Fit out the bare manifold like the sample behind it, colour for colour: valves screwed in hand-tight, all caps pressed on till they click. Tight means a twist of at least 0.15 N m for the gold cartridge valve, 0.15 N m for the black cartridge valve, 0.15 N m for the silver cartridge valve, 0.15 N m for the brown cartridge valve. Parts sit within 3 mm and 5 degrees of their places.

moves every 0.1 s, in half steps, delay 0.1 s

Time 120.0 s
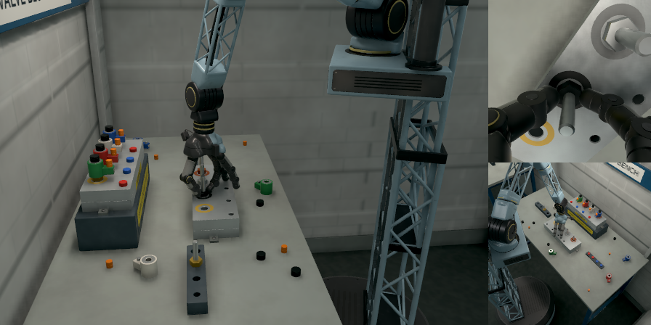C523 R474654554497600497579504562020t500477675i530604672m500520677r470598675e513479528

R502500499500510500500i500498501r500498501
R501500502500498500500i500499500
hold
Ri500498501
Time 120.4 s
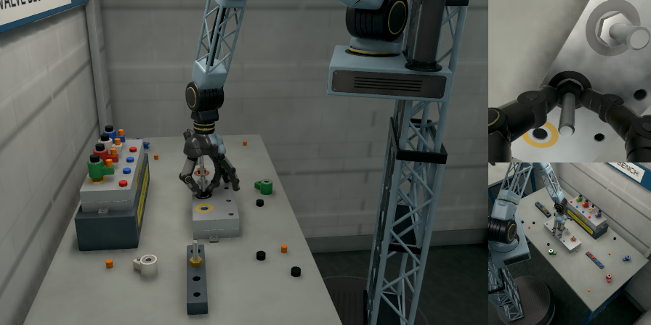C523 R474654554497600497582504558020t500477675i530601674m500520677r470595676e513479528

Ri500497501
hold
Rt500515495m500477491
R500500500t500505499i500502499m500492498
Rt500499500m500500501
R500502500m500501500
Rt500499499
R498500501m500501499
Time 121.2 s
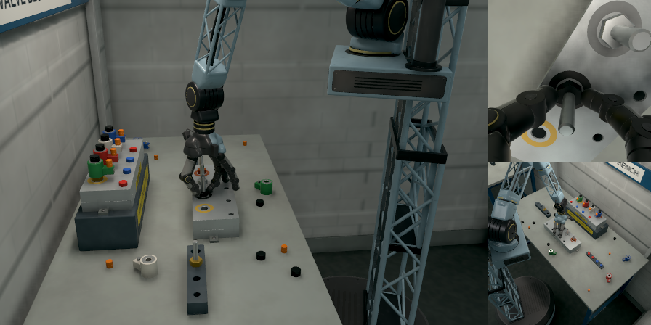C523 R474654554497600497581504559024t500475675i530599674m500522678r470595676e513479528

R500496500t500497500m500503500
R500484500t500493500i500509495m500508500r500510495
R501468502t500492501i500516490m500509501r500517491
R501454502i500516490m500506501r500517490
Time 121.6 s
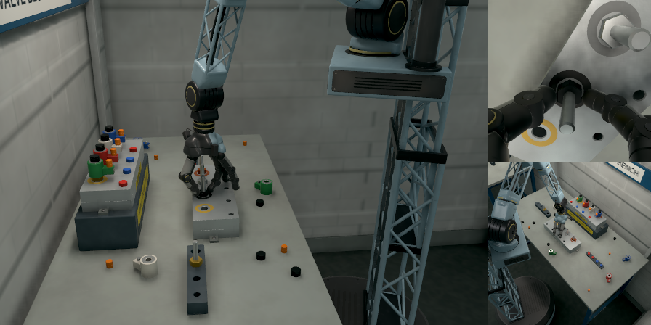C523 R474653554497600497581504558029t500473675i530601674m500525677r470596676e513478528

R500446500i500516489r500516489
R499442498i500511491r500514489e541460489
R500440492500496500500r500511492
R502442468500478500500i500504496r500507495
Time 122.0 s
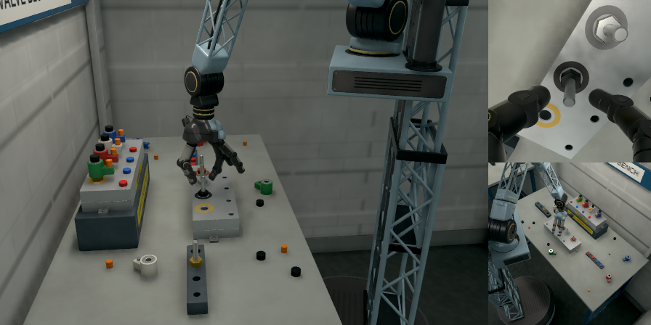C523 R474642554497600497581504558041t500467676i530620661m500531678r470617663e520470528

R502450444502456499500t500501500m500498500r500504497
R500466421502430499500t500505500i500502499m500495500r500501499
R500482405501408498500m500495500
R499492401501398498500m500495500e525500477
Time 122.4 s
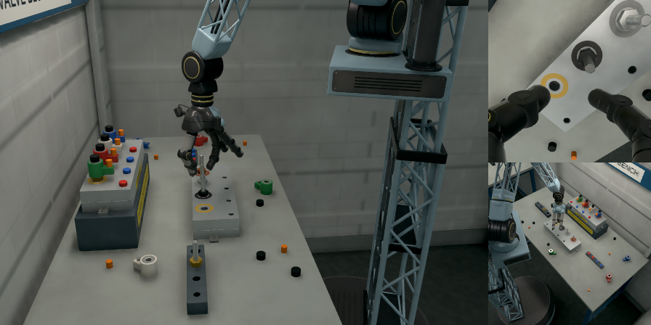C523 R474632544497600497560504580039t500468676i530624657m500530678r470625657e529462525

R500498405502398499500t500504500m500496500e521506476
R503504402502400499500t500504499i500499501m500492498r500499501e513508480
R501506402500400500500t500501500m500499500r500500499e508510483
R499506401500398500500t500501500m500498499r500499500
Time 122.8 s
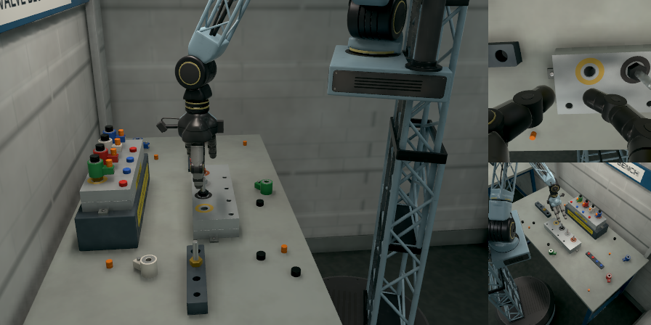C523 R474631523501600498489502599028t500473676i530625657m500524678r470625657e534463520

R499506403500398500500t500506498i500497502m500491497r500496503
R501506402501400502500t500500501i500500499m500501501r500501499
R499508403499400502500t500501500i500501499m500499500r500501500
R501512402498400501500t500498501m500506502r500503498
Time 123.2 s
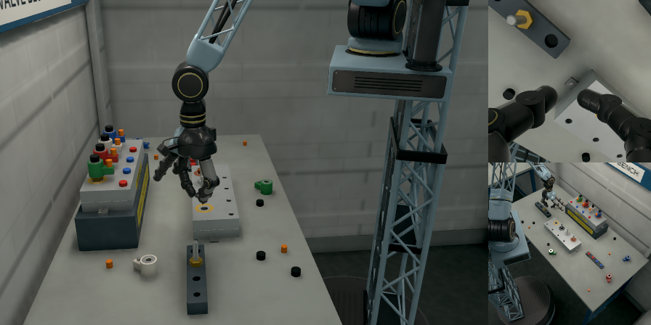C523 R474633503501600500424501565019t500476675i530622659m500518676r470622659e535466516

R502520404498404501500
R501532419499422502500
R502540437499446502500
R503538466500472500500
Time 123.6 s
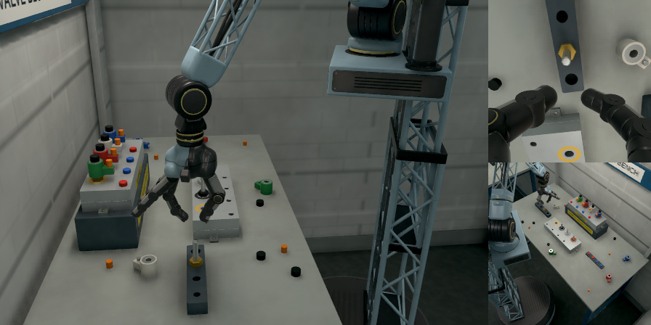C523 R474637483500600501400500502025t500474676i530625657m500523678r470624657e532473513

R501530487
R500518500498500501500
hold
hold
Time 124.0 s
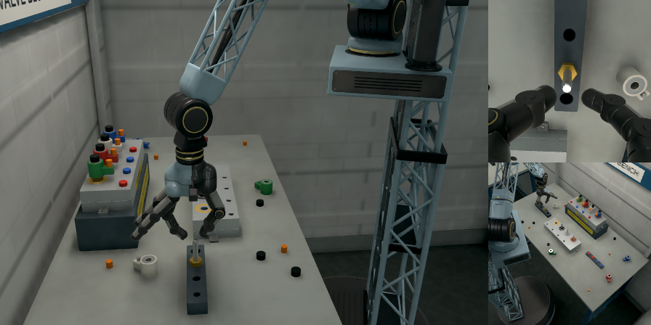C523 R474644478500600501401500489026t500474676i530625657m500523678r470624658e530479511

hold
R502506499
R502512501
R504520501
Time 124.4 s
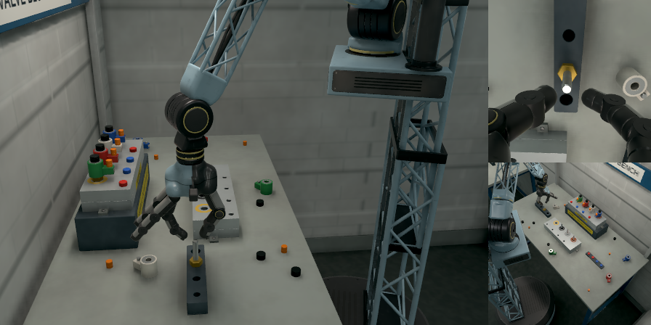C523 R474644478500600500401500490026t500474676i530625657m500523678r470624658e530479511

R504522501
R502524501
R501520502t500501500m500499500
R501514502t500504500m500495500
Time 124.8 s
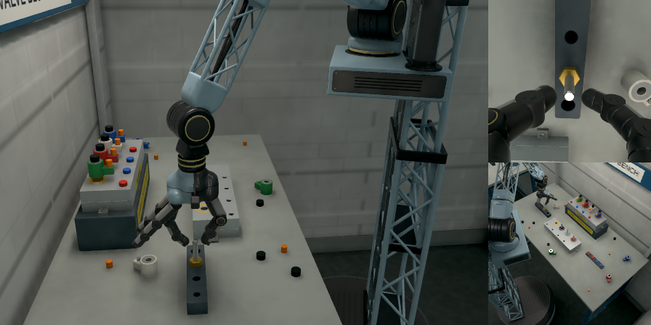C523 R475649478500600500401500490026t500474676i530625657m500523678r470624658e529482510

R501508502
Rt500504500m500495500
R500502500t500504500m500495500
Rt500504500m500495500
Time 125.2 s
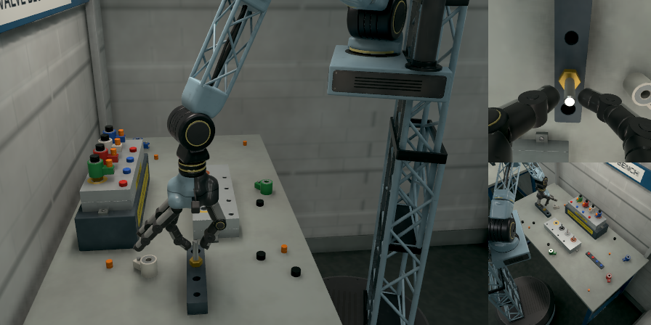C523 R475651478500600500401500490018t500478675i530625657m500519678r470624658e528483510

Rt500504500m500495500
Rt500504500m500499500
Rt500504500
R501496502t500504499i500498502m500492497r500499500
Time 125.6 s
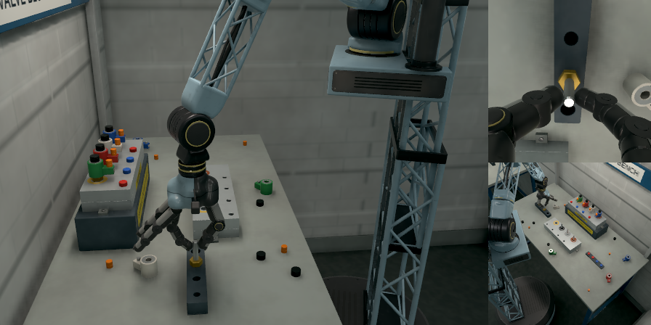C523 R475651478500600500401500490011t500481676i530625657m500515678r470624658e528484510

R501484502t500508497i500494505m500483493r500496503e508490500
R501468502500498500500t500512494i500493506m500476489r500492506e514476505
R501454502498488501500i500493506m500478490r500493506e512464513
R498448507500474500500t500513494i500492506m500478490r500495504e504458524
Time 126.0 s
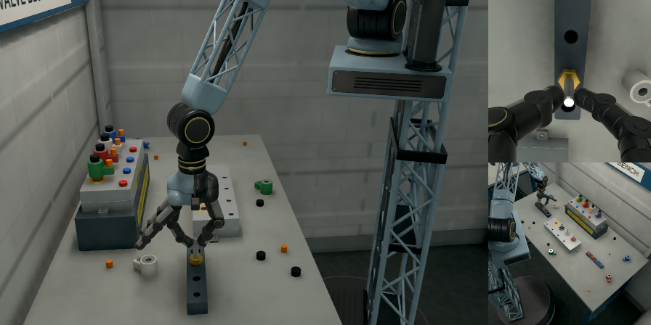C523 R475648478500600500401500489008t500483676i530620661m500514678r470616664e529481510

R499454529500448500500i500492506r500497502e488456540
R501464549500420500500i500492506r500497502e470454560
R502474564500404500500i500492505r500497502
R501480568502398499500r500497502
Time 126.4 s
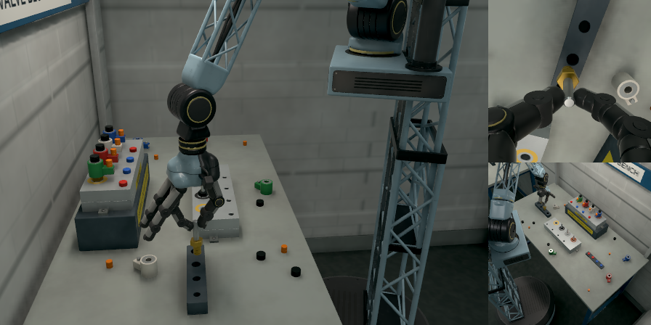C523 R475639484499600500411499454007t500483675i530612668m500513678r470610669e527472518

R501486568502394499500i500497502
R502488570501394498500i500496502
R502488570499396498500
R504488569500396500500
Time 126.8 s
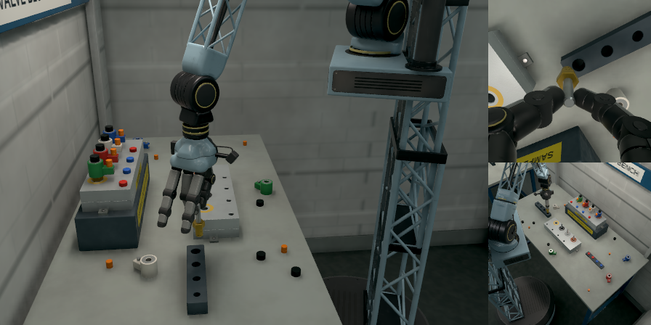C523 R475636498499600500468500405007t500483675i530606671m500513678r470607671e518465535

R503488567500396500500i500497502
R503490567500394500500i500496502
R502490570502394499500
R502488570502396499500i500499500
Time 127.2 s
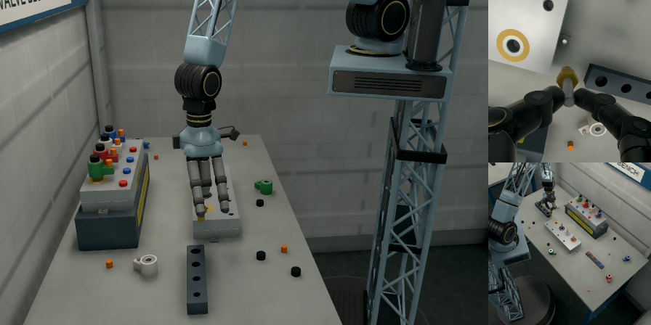C523 R476634512499600499544500410007t500483675i530601674m500513678r470607671e510461552

R503488567500396500500i500499500
R504492569499398498500i500498501e475494587
R503500567499402498500e477500578
R501506560500412500500i500497501e477506570
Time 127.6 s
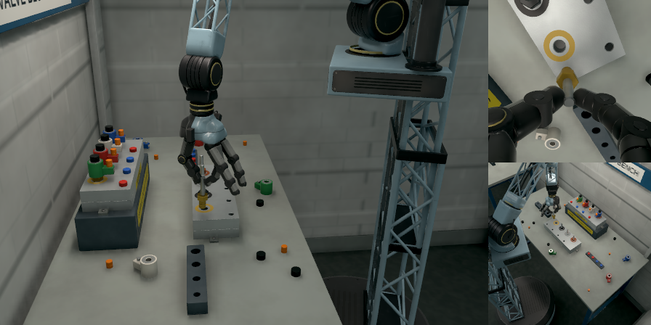C523 R477632526500600500594500466007t500483675i530598675m500513678r470607671e505459570

R502516539500440500500
R499522519500468500500
R501516502500488500500
hold
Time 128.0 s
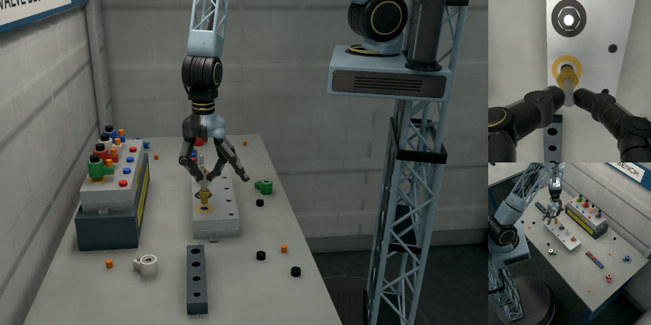C523 R477635535500600499599500512007t500483675i530595676m500513678r470607671e500461580

hold
R501498502500500500500
hold
hold
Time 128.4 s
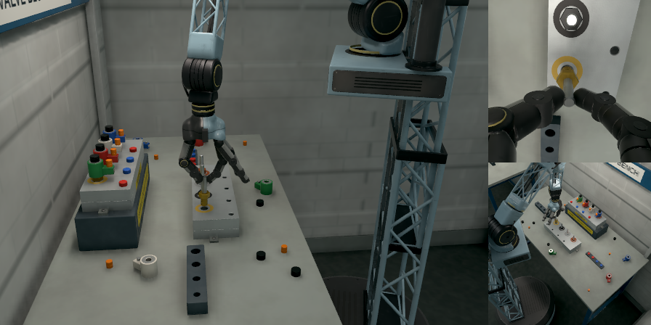C523 R477635535500600499599500514007t500483675i530595676m500513678r470607671e500462580

hold
R502502499
R503508497
R501510498
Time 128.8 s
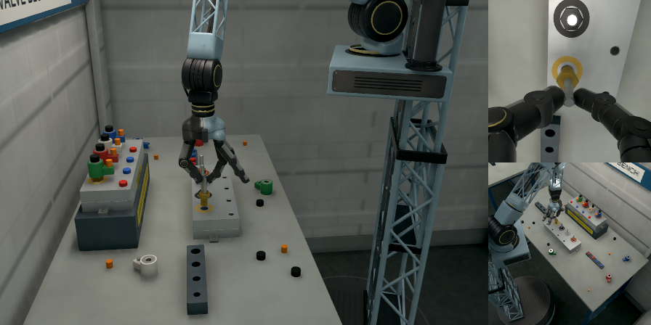C523 R477636535500600499599500514007t500483675i530595676m500513678r470607671e500462579

R499508498
R498508501
R501508502
R498508501
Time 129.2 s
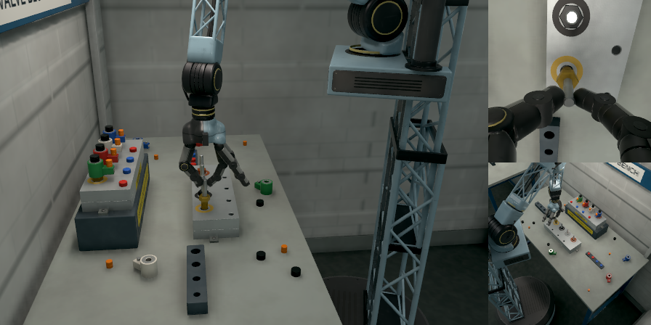C523 R477638535500600499599500514007t500483675i530595676m500513678r470607671e499463578

R498506501
R498508499
R498510499
R498510501
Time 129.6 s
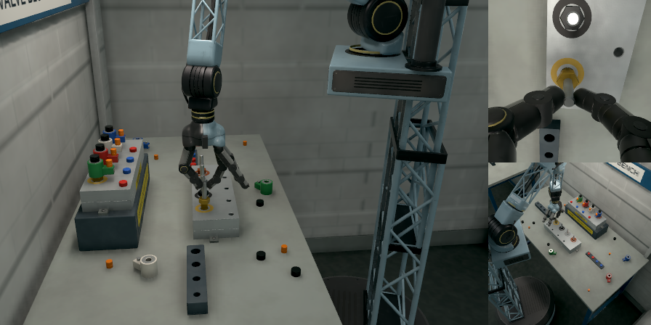C523 R477640535500600499599500514007t500483675i530595676m500513678r470607671e498465577

R499510502
R498510501
R498510499
R500508500
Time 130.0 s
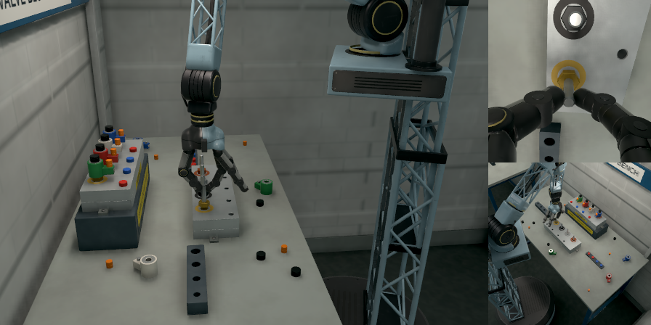C523 R476642535500600499599500514007t500483675i530595676m500513678r470607671e497467576

R500508500
R500498500
hold
hold
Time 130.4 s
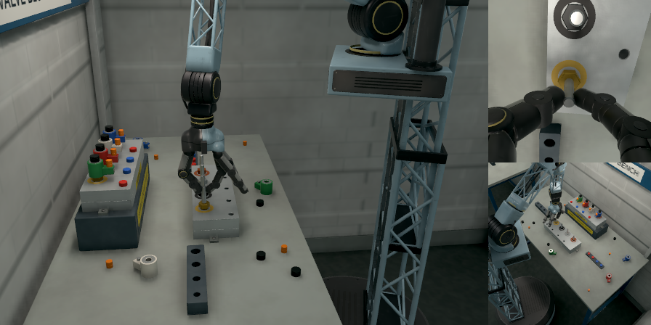C523 R476643534500600499599500514007t500483675i530595676m500513678r470607671e497467576

hold
hold
hold
R500500500500510500500t500519492m500470485
R499500498500526500500t500520491m500469484
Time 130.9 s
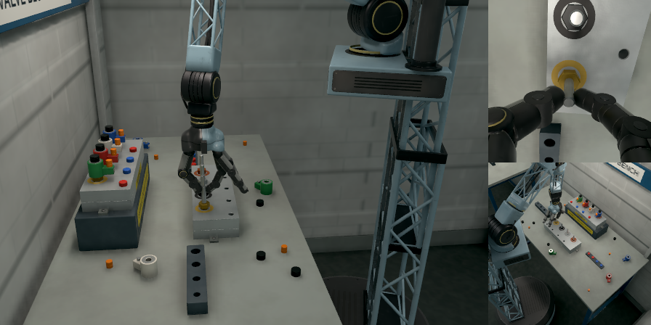C523 R476643534500600499599500514007t500483675i530595676m500513678r470607671e497467576

R499500498500562500500m500468483
R499500498501596502500
R499500498501614502500
R499500498500618500500
